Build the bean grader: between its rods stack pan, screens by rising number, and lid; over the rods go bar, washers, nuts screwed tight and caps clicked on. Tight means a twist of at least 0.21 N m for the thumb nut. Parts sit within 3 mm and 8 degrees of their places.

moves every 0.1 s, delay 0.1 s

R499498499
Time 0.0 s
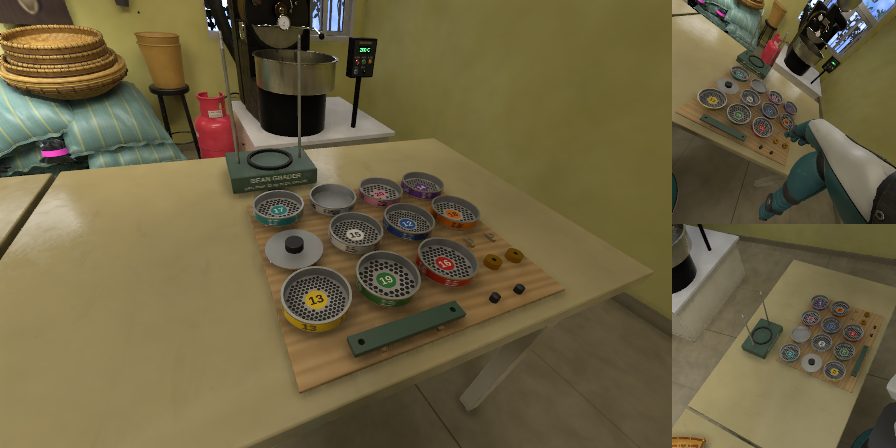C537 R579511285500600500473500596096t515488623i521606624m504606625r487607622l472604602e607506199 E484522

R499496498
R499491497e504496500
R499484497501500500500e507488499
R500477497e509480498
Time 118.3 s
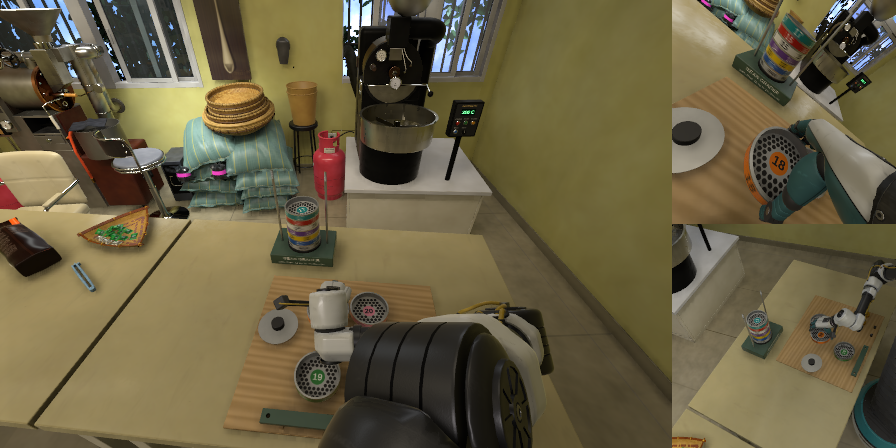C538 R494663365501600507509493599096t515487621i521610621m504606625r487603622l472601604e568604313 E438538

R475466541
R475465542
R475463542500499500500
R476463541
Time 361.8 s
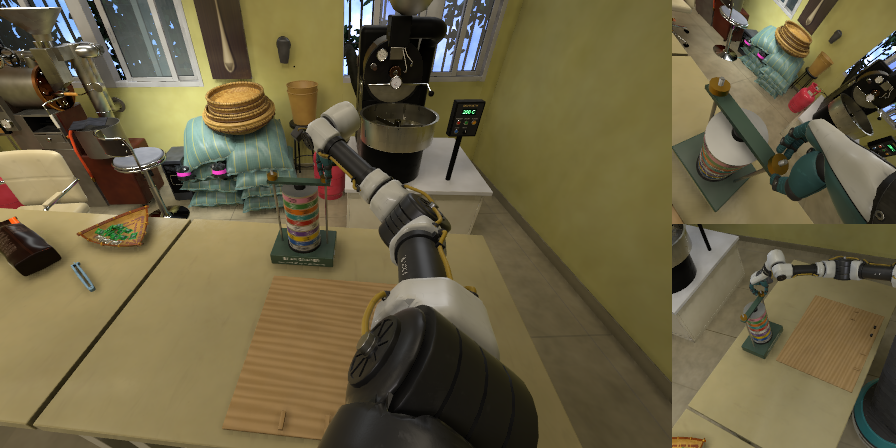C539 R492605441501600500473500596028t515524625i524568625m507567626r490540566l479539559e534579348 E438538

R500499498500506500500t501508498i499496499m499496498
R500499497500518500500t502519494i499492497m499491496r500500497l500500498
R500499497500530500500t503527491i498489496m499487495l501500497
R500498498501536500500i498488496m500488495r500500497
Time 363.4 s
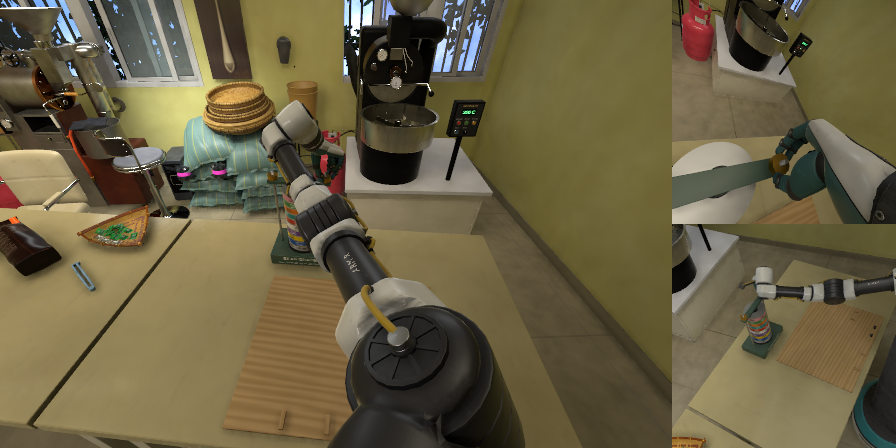C538 R492605442501600499568500573022t512527624i524565625m506564625r490541557l478541552e497579348 E438538

R501498499500466500500t499497500i500503500m500504500
R501498499500456500500t500494500i500507500m500507500r500499501l500499501
R501498498500452500500t501495500i500508500m500508500r500499504l501498503
R501496497500451500500t503496500i500504500m500505500
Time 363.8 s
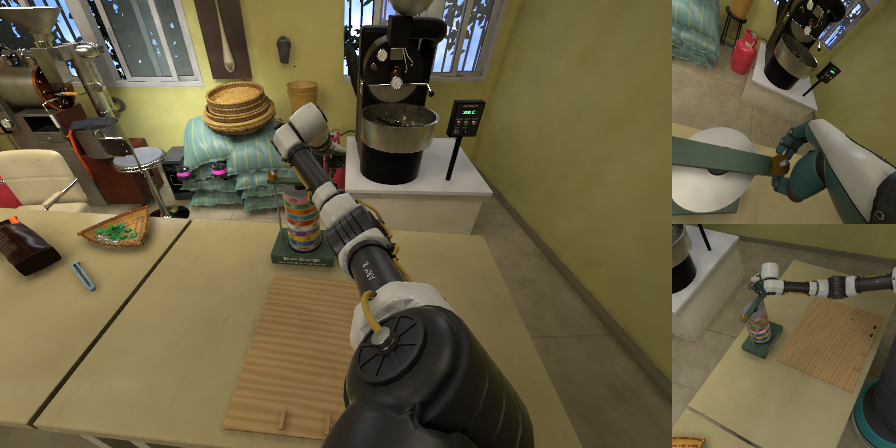C539 R492606442501600500534500594031t512523624i524568625m506568625r491540558l478541553e513586348 E438538

R500496497500453501500t503499500l500500502
R499495497500466501500t502501500r500500502l500500502
R499496498r500500502
Rl500500502
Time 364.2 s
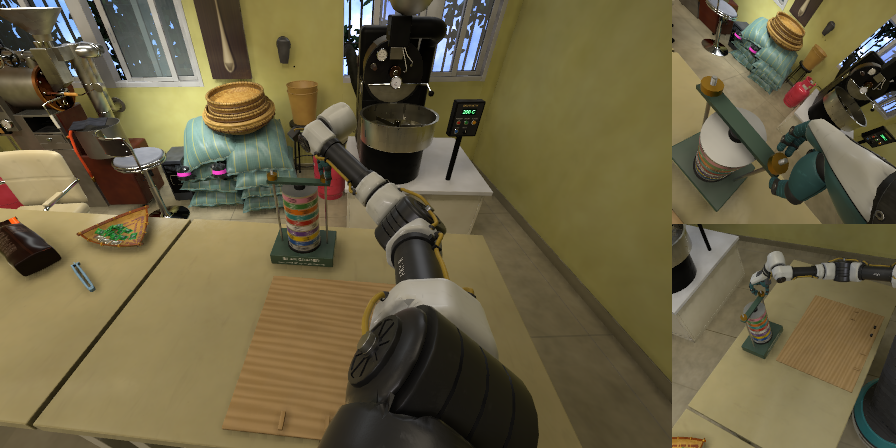C539 R492605441501600500476501597038t515520624i524573625m506573625r491540562l478540556e532580348 E438538

Rr500500502l500500502
hold
Rt500505500i499496500m500496500r499501502l501500502
hold
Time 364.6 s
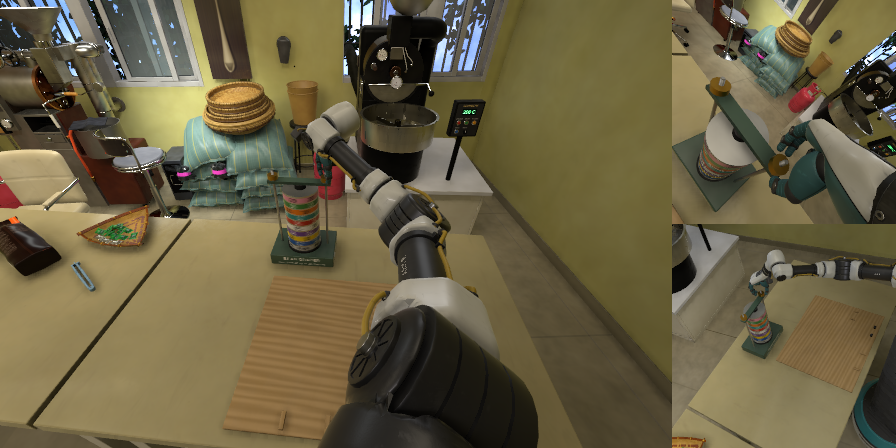C539 R492605441501600500472500596037t515521624i524572625m506573625r491540564l478539558e534579348 E438538

Ri500496500m500496500
R500498497500501500500t500504500i500496500m500496500
R500498498500502500500t500499500i500496500m500496500
R500499498501502500500i500498500m500496500
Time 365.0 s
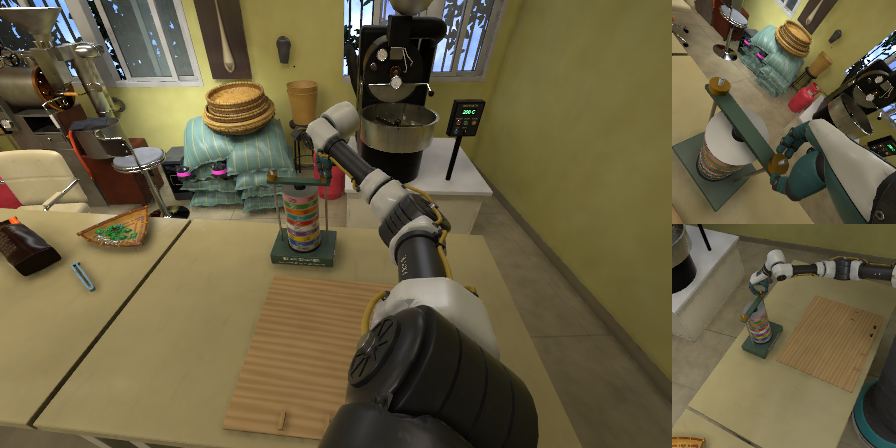C539 R492605441501600500473500596029t515525624i524568625m506569625r490540566l479539559e534579348 E438538

R500499498501507500500i500501500m500495500
R501498497500519500500t500503500i500499500m500499500
R500498497500531500500t501514497i499494498m500495498r500500498l500500499
R499499498500536500500t502523494i498489497m500492496r500500497l500500497
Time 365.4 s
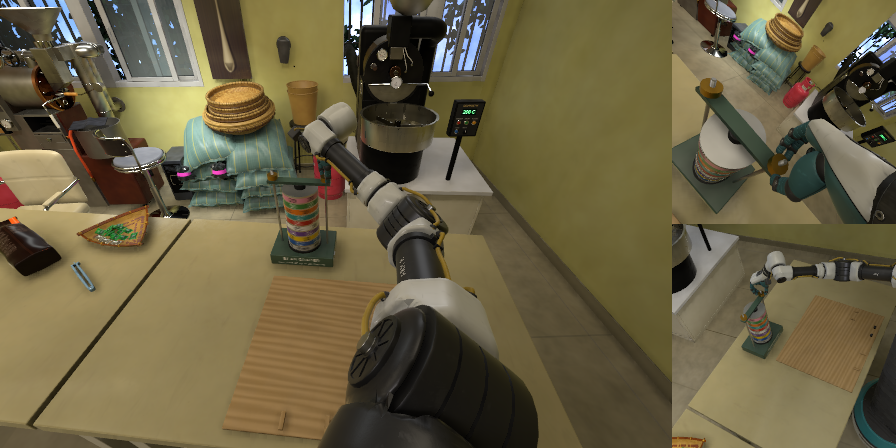C539 R492605442501600500485500599027t515524624i524567625m506564625r490540566l479539560e531581348 E438538

R499499498500537500500t503528490i498486496m500489495
R499498498500537500500t505527490r500500497
R500498499500537499500t507528490i498486496m499489495r500500497l501501498
R500498499500537499500l501501498
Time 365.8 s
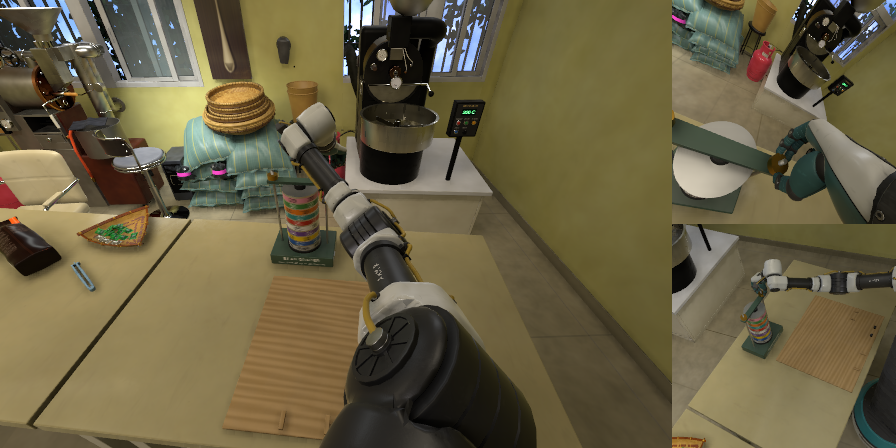C538 R492605442500600500534500594021t512528624i524565625m506563624r490540563l479539557e514586348 E438538

R499498499500531499500i498487496m499489496r500500497l501501498
R499498498501518499500t509528490m500490496l500500498
Rr500501497l500500498
R500498499
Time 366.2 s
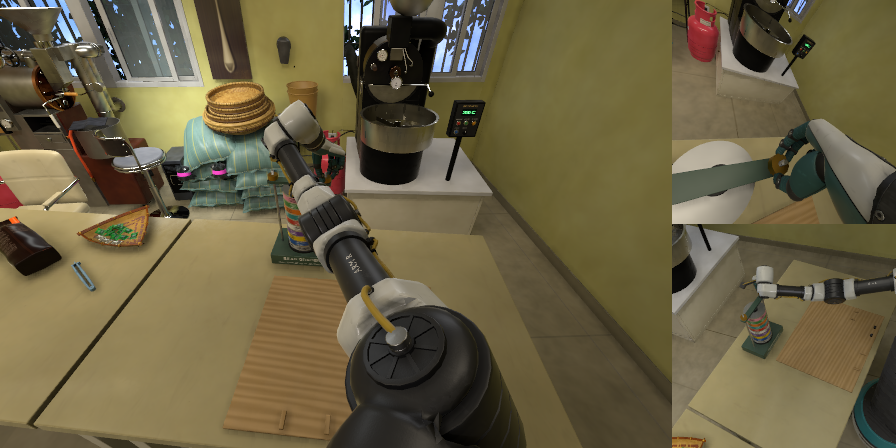C538 R492605442500600499567501574021t511527624i524564625m505562624r490540560l479540555e497579348 E438538

Rt510528490r500501498l500501498
hold
Rt509524492i498489496m500491496r500501499
R500498499500498500500t503510498i499495499m500496499
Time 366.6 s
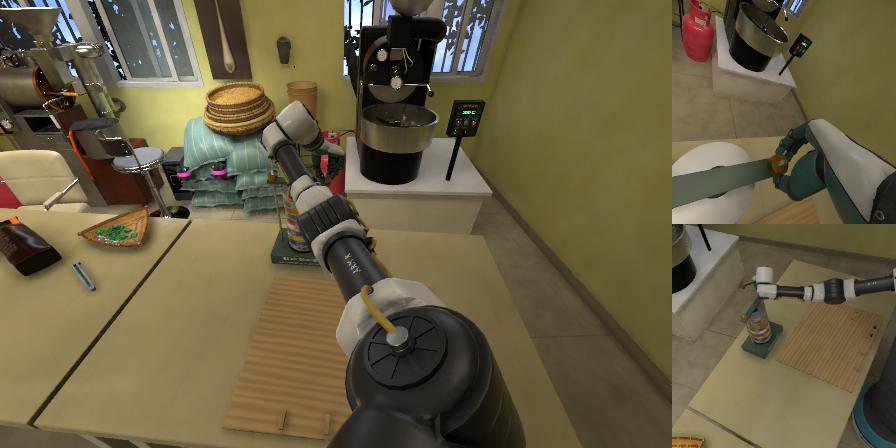C538 R492605442501600500569500572021t512527624i524564625m506562624r490541557l478541552e497579348 E438538

R500498499500494500500t500499500i500501500m500501500r500500501l500499501
R500498500500482501500t499497500i500503500m500503500
R500499500500468501500t500496500i500505500m500505500
R501498499500458500500t502494500i500508500m500509500r500500502l500500502
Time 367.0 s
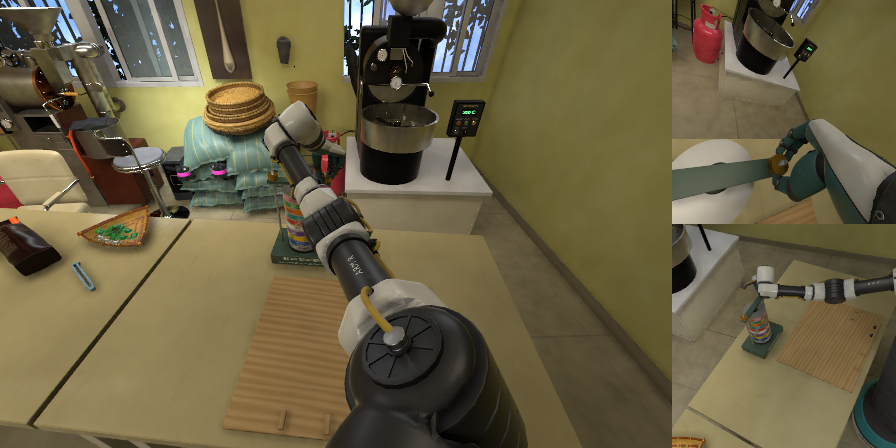C538 R492605442500600500561500579025t511525624i524566625m506564625r490541558l478541552e501582348 E438538

R501497497500453500500t503495500i500506500m500508500r500500504l500500503
R501496497500451500500t503497500i500503500r500499503l501499503
R500497497500452501500t502500500m500502501r500500502l500500503
R499497497500463501500m500500501r500500502
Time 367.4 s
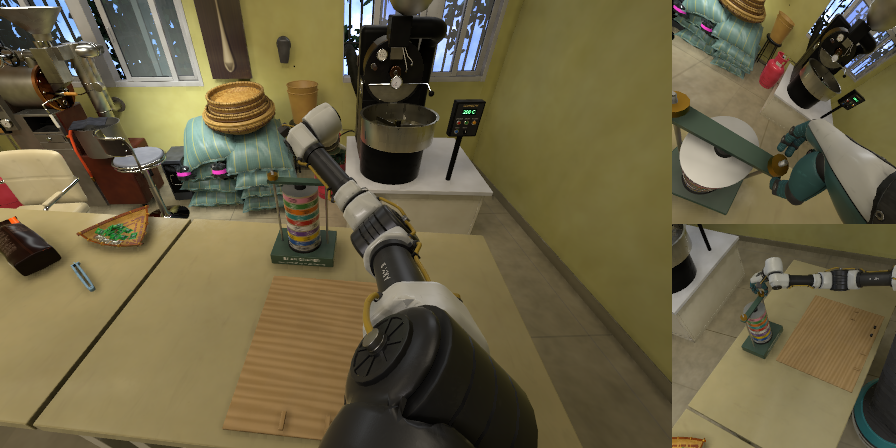C539 R492606442501600500513500599038t513519624i524573625m506572625r490541560l478540555e524584348 E438538

R499496497501481501500t500502500r500500502l500500502
R498497498t500501500r500500502
Rr500500502
Rr500500502l501500501
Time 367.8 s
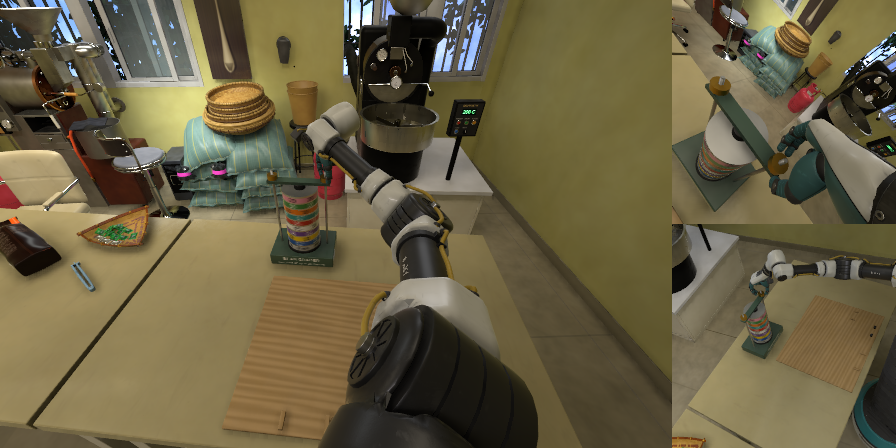C539 R492605441501600501472500596037t515520624i524573625m506573625r490541563l478540558e534579348 E438538

Rr500500502
Rt500501500m500498500l501499502
Rt500505500i500496500m500495500l500499501
Rm500495500
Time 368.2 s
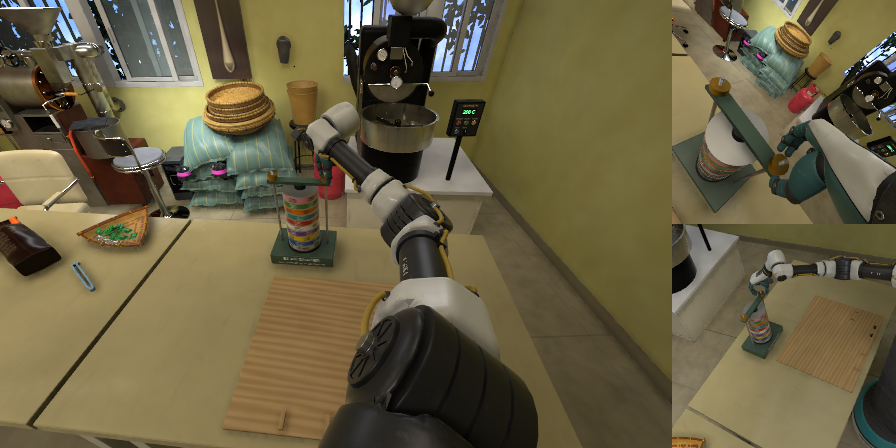C539 R492605441501600501472500596037t515521624i524573625m506573625r490541565l479540559e534579348 E438538

R500498498500501500500i500496500m500495500
Rt500504500i500496500m500495500
R500499498500502500500t500499500i500496500m500495500
R501499498500502500500i500496500m500494500
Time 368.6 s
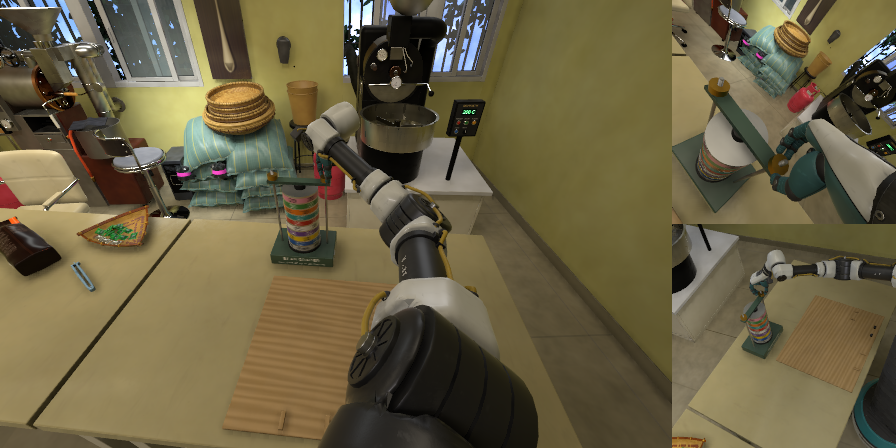C539 R492605442501600500473500596027t515525624i524567625m506566626r490541566l478539560e534579348 E438538

R501498498500511500500i500498500m500499499
R500498497500523500500t501512498i499496499m500495498r500500499l500500499
R499499497500533500500t502523494i498491497m500491495r500500497l501500497
R500498497500536500500t503530490i498487495m499487494
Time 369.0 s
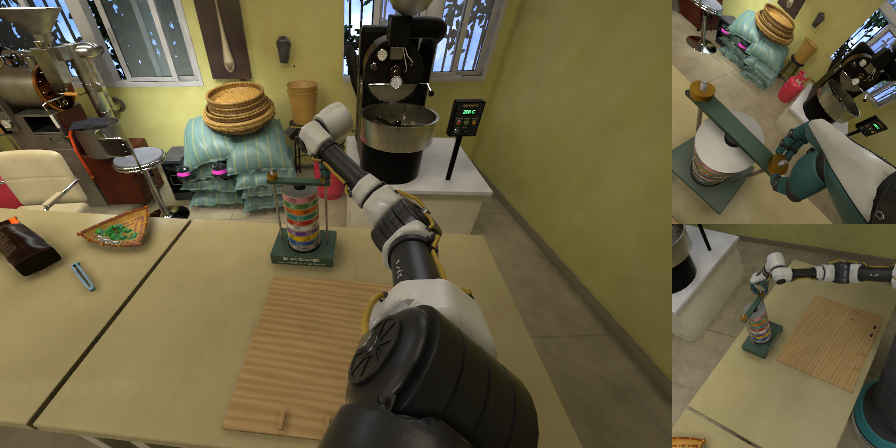C539 R492605441500600500494500600024t514525624i524565625m506563625r490541565l478539559e530582348 E438538

R500498498500537500500t505528491m499487494r500500497l501501497
R500498498500537499500t506528491i498487496m499486494r500500497l501501497
R500498498500537499500
R500498498500537499500t507528490r500500497l500500498
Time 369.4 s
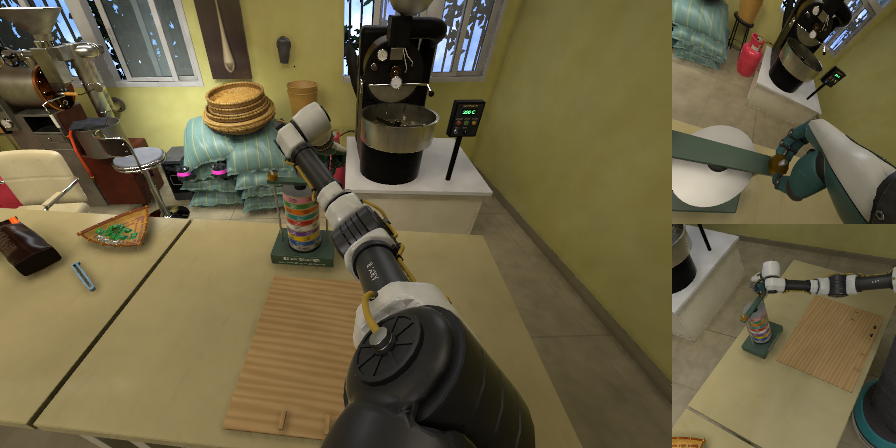C538 R492605442500600499543501590021t512527624i523564625m506562625r490541561l479540555e512586348 E438538

R499498498501528499500r500500497l500500498
R499498498501515499500
hold
Rt508528490r499501498l500501498
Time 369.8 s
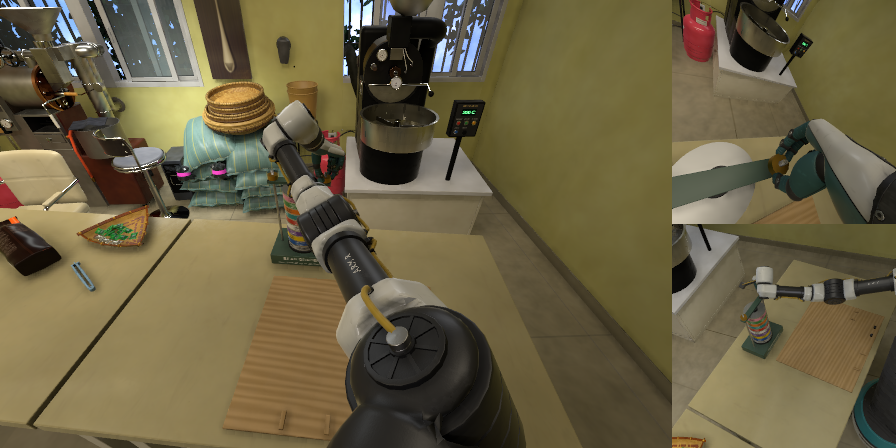C538 R492605442500600500569500572021t512527624i523564625m506562625r491540558l479540553e497579348 E438538

hold
R500498499500499500500t506520494i499491497m500491496l500500499
R500498499500497500500t501506499i500497499m500497499r500500501l500499501
R500498499500491500500t500499500i500501500m500501500r501499501
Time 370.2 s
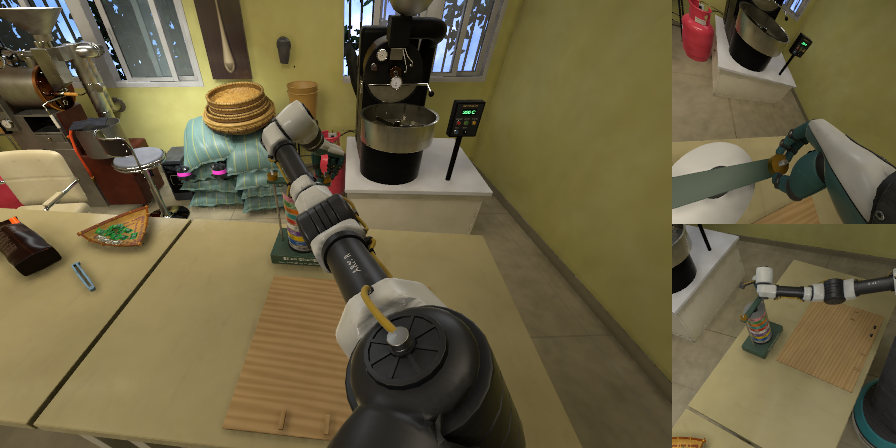C538 R492605442501600499569500573022t513527624i523564625m506562625r490541557l478540551e496579348 E438538

R500498499500478501500t499497500i500503500m500503500
R500499499500465501500t500495500i500505500m500507500r500500501l501500501
R501498498501456500500t501494500i500509500m500510500r500500502l501500502
R502497498500450500500t502496500i500506500r499501505l500501504
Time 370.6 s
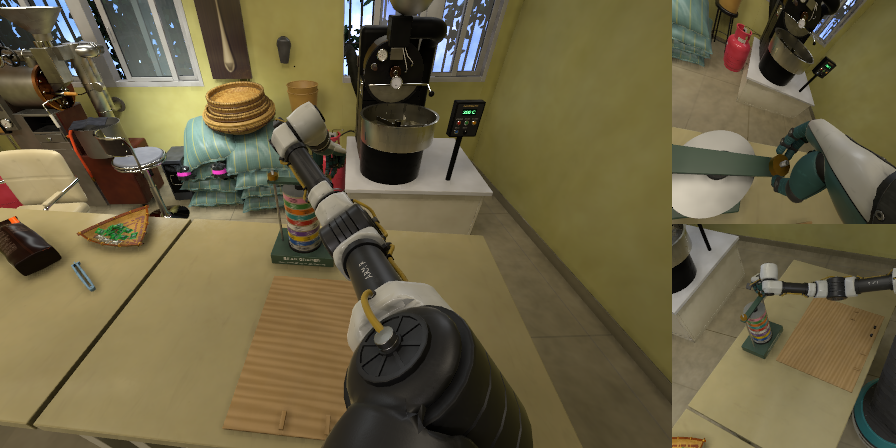C539 R492605442500600499547500588028t512523624i524567625m506566625r491540558l478540553e507584348 E438538

R501496497500447500500t502499500i500503500m501504500r500500504l500500504
R500496497500448501500
R499497497500451501500t501501500r500500502l500500502
R499496498500456501500m500499500r500500502l500500502
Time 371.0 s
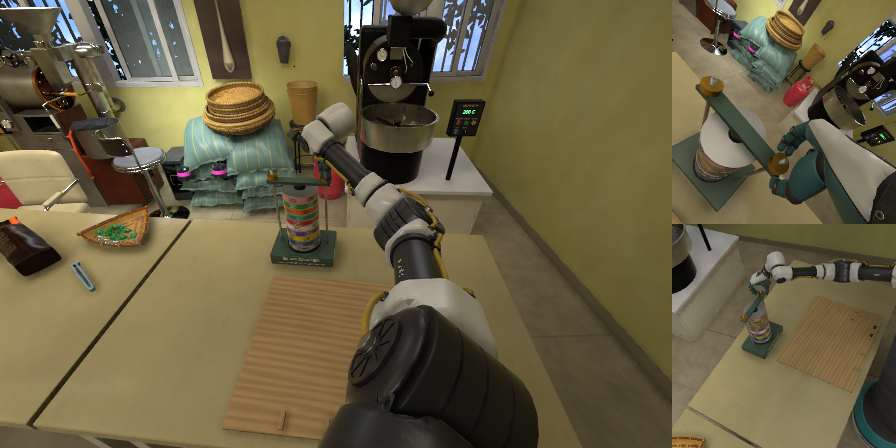C539 R492606441502600500472501596038t514520624i524573625m506574625r490541563l479540557e531581348 E438538

R500497499500462501500
R500497499500466501500r500500502
R499499498500477501500
Rl500499501
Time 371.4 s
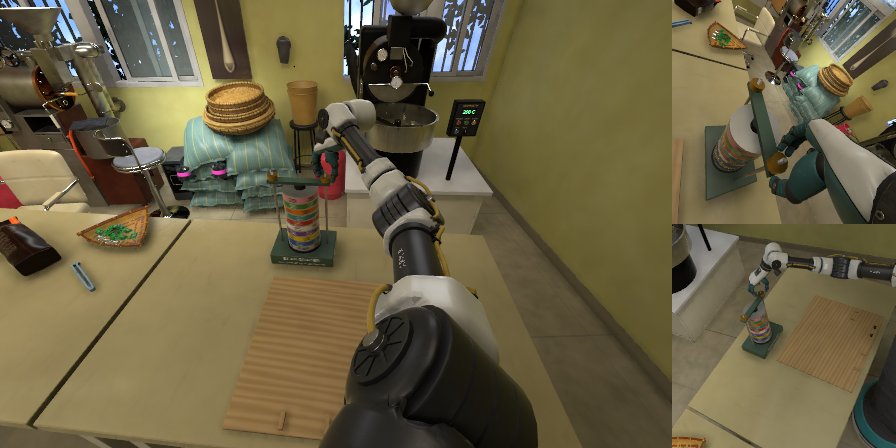C539 R492605442501600500428501570037t515520624i524573625m506573625r490541565l478540559e530575350 E438538

hold
hold
hold
Rl501500500
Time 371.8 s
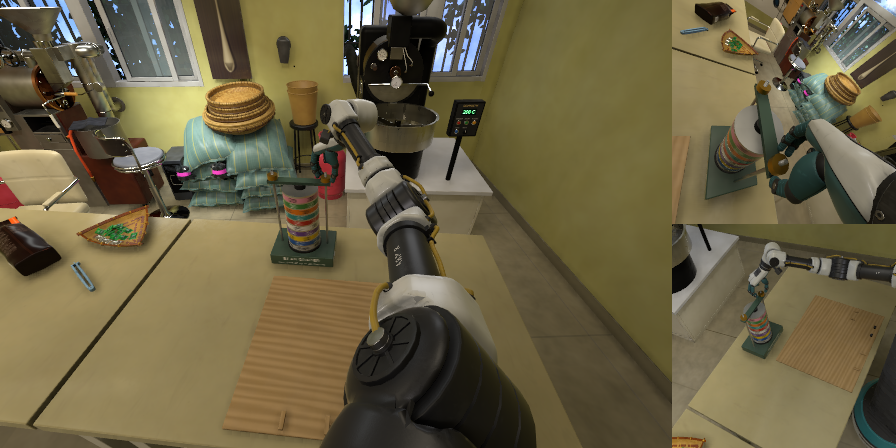C539 R492605442501600500425500567037t515520624i524573625m506573625r490541566l478539560e528574350 E438538

R500498497
R500498496
hold
hold
hold
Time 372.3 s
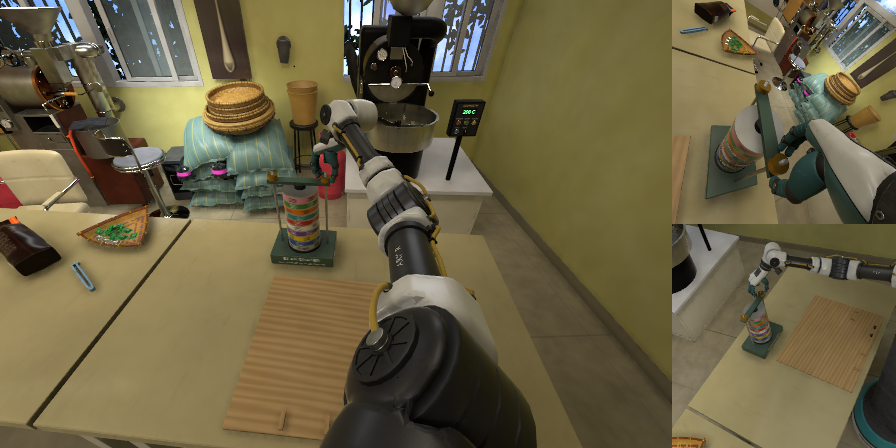C539 R492605441501600500426501567037t515520624i524573625m506573625r490541566l479539560e528575350 E438538

Rt500505500i500496500m500495500
hold
R500498497501501500500i500496500m500495500
R500498497501502500500t500504500i500496500m500495500
R500498497500502500500t500499500i500496500m500495500
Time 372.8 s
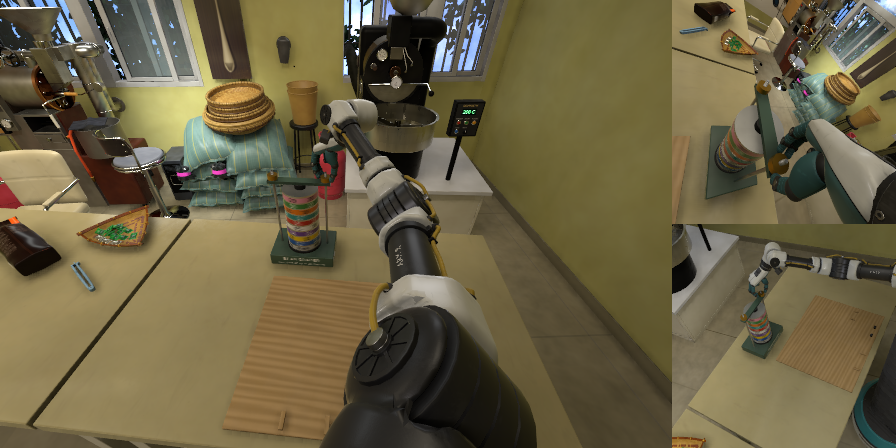C539 R492605441501600500426500567029t515524624i524569625m506568625r490541566l479539560e529575350 E438538

R500498497500505500500i500496500m500495500
R500498497500516500500t500501500i500501500m500499500
R501498497500529500500t501511498i500498500m500497499r500500499l500500499
R501498496500537500500t502521495i499494498m499493497r500500497l500500497
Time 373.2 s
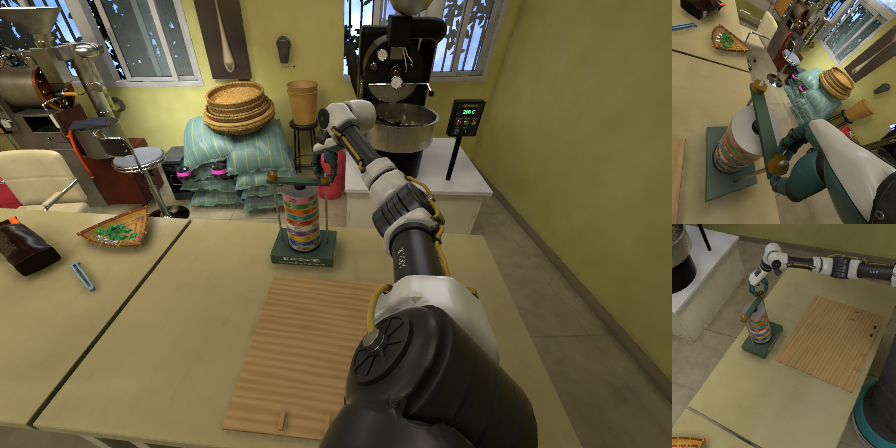C539 R492605441501600500430500571027t514523624i524566625m506565626r490541566l479539560e532575349 E438538

R500498496500541500500t504524493i499490497m499490495
R500498497501543500500t504516496i499493498m499491496r500500497l501500497
R500498498501544500500m500490496r500500497l501501497
R500498498500544500500t505517495i498492498m500490496
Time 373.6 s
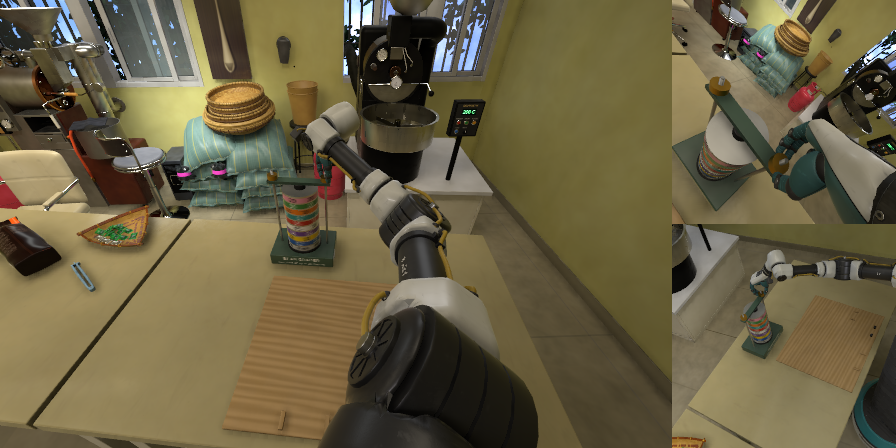C539 R492605441501600500481500598024t513527624i524566625m506566625r490541563l479539557e532580348 E438538

R500498498500544500500t505520494i498491497m500489496r500500497l500500498
R500498498500544500500t505522493i498490497r500500497l500500498
R500498498500544500500t506522493l500500498
R500498498500532499500r499501498l500501498
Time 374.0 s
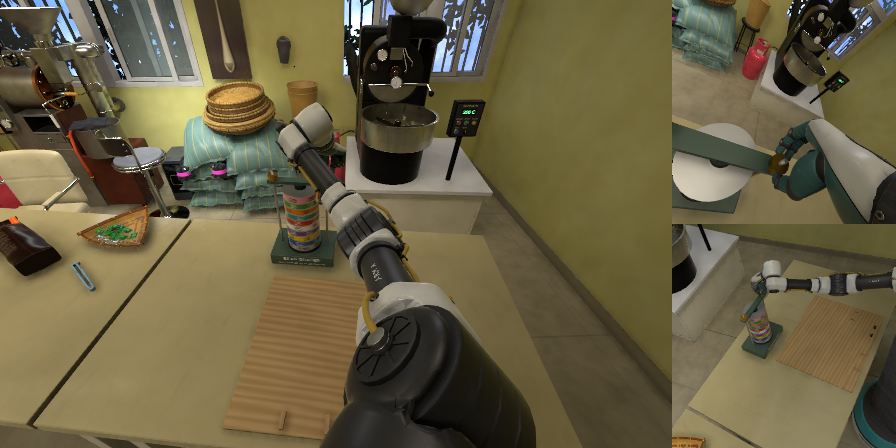C539 R492605441500600500539500592023t513527624i525565625m506565625r491541559l479539554e512586348 E438538

R500498498500515499500r499501498
hold
hold
R500498498500497500500t507520494i498492498m500490496r500501499l500501499
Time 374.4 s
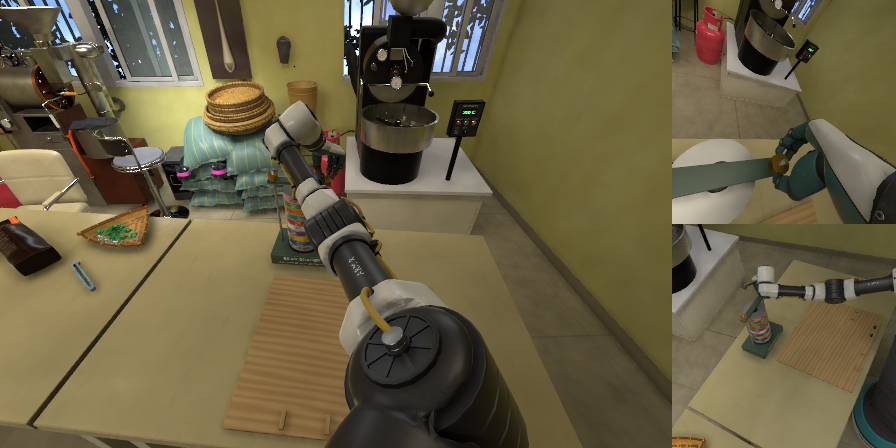C538 R492605441500600500564500577023t512527624i525565625m506565625r490541557l479540552e500581348 E438538

R500498498500492500500t503509498i499496499m500496498
R501498499500476500500t500499500i500501500m500501500r500500501l500500501
R501498499500460500500t499497500i500502500m500503500r500499501l500499501
R501498499500449500500t499496500i500505500m500505500
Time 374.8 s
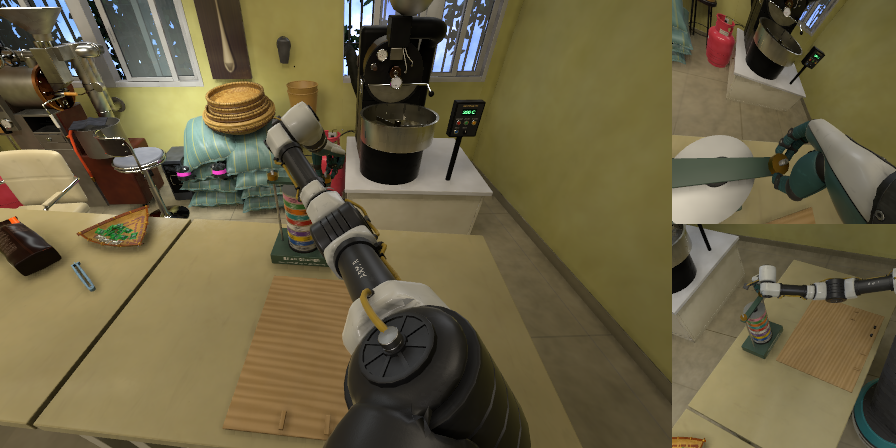C538 R492605441501600500558500581024t513527624i525566625m506565625r490542556l478541551e505584348 E438538

R501498498499446500500t500496500i500506500m500507500r500500502l500500502
R500497497499447501500t502496500i499505500r500500502l500500503
R499497496499450501500t502498500r500499506l501499503
R499496497500454501500l501498503
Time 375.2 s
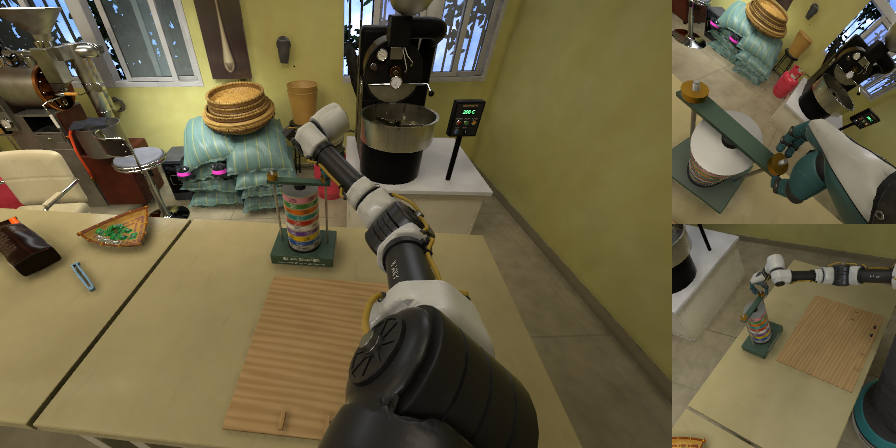C539 R492606441502600500487500599036t513521624i525571625m506572625r490541559l478540554e530582348 E438538

R499497498500460501500r500500503l501498503
R500497499500464501500t501500500r500500502
R499499498500472501500r500500502l500500502
R499499497500485501500r500500502
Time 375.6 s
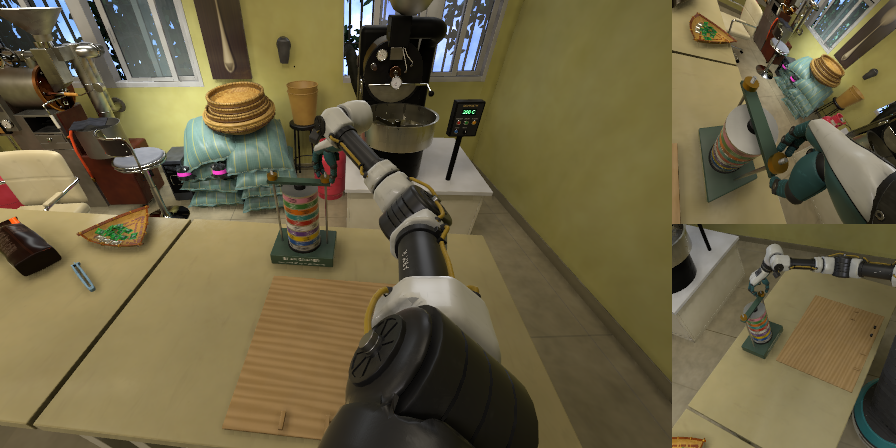C539 R492605441502600500440501580037t514520624i524572625m506573625r490540563l479538557e532575350 E438538

Rr500500502
Rl500501501
hold
Rt500505500i500496500m501495500
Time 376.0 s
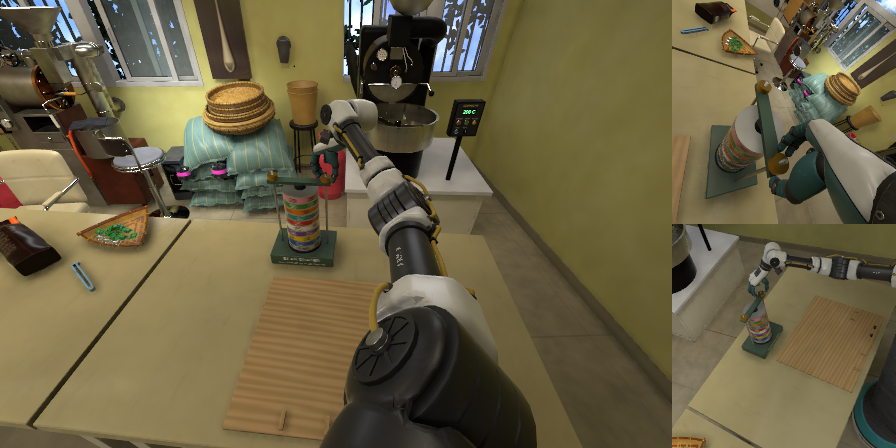C539 R492605441501600500425501567037t515520624i524572625m506573625r490540566l478539558e529575350 E438538

R500498497
Rm500495500
R499498497501501500500t500504500i500496500m500495500
R500498497501502500500t500504500m500495500
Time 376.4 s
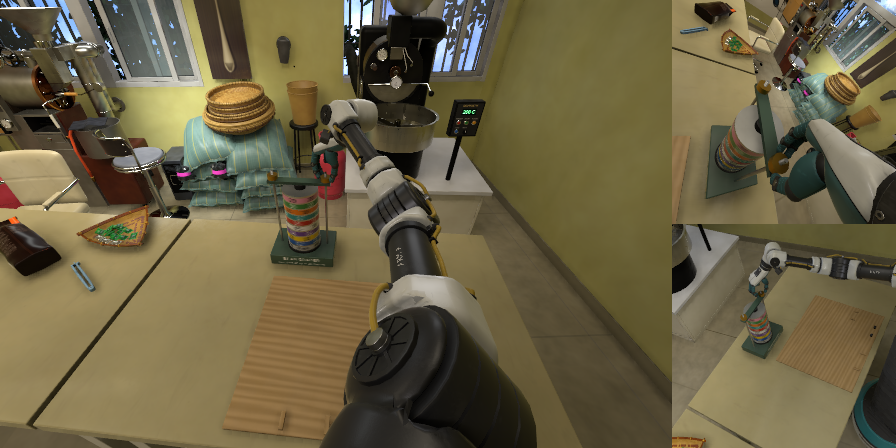C539 R492605441501600500426501567030t515524624i524569625m507569625r490540566l478539559e529575350 E438538

R501498497500502500500t500499500i500496500m500495500
R501498497500505500500t500503499i499499500m500498499
R500499497500516500500t501512497i499495499m499494497r500501498l501500499
R501498496500529500500t502521494i499492498m499491496r500500497l501500497
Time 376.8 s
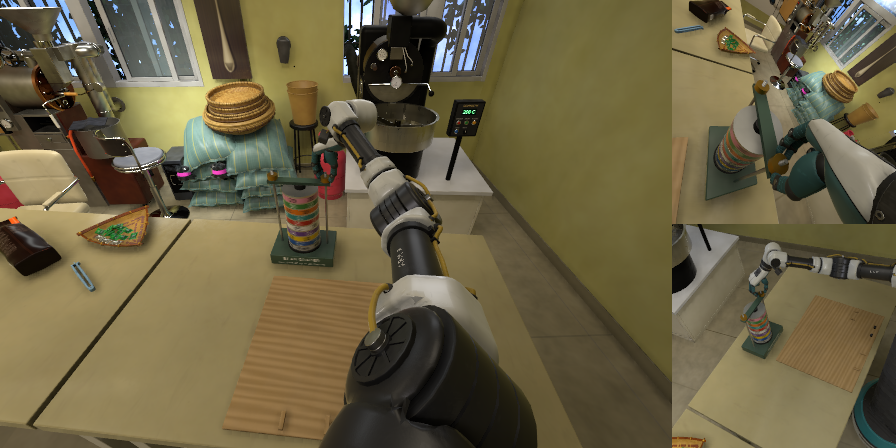C539 R492605441501600500427500569026t515525624i524567625m507566626r490540566l478539559e530575350 E438538

R500498496500537500500t503523493i499490497m499490496
R500498497501541500500i498489497m500490496r500500497
R500498498501543500500t506521494m500489496r500500497l501501498
R500498498500544501500l501501498
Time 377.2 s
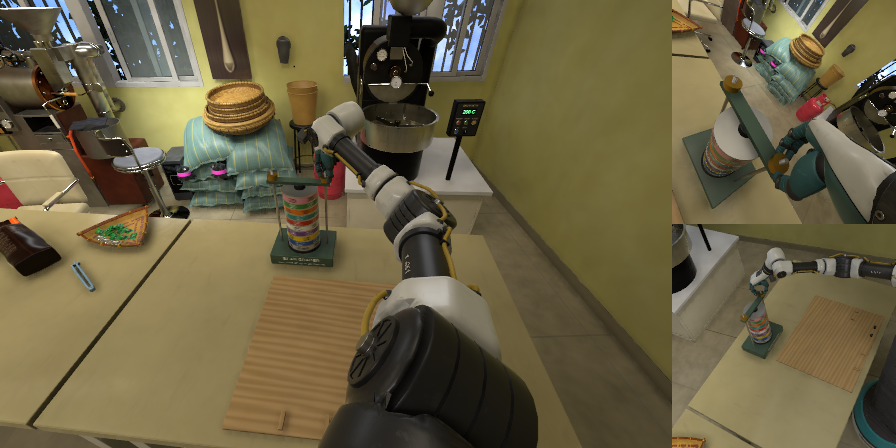C539 R492605441501600500466500594022t512529623i524566625m506565625r490540563l479539556e535578348 E438538

R500498498500544501500r500500497l500501498
R500498499500544500500
R500498499500544499500t508522493r500501497l500500498
R500498498500544499500
